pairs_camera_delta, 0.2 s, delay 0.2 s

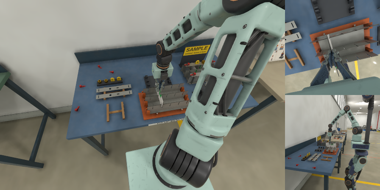R 101 -40 749, 0 59 81, 98 -15 11, 2. Base. Camera 729, 0 -59 -81

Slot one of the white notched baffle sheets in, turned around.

position x=+0 y=+22 z=+29 rotation rx=+0.0 ry=+0.0 rz=+0.0 grip=-2 | base forward=+0 left=+0 turn_left=+0.0
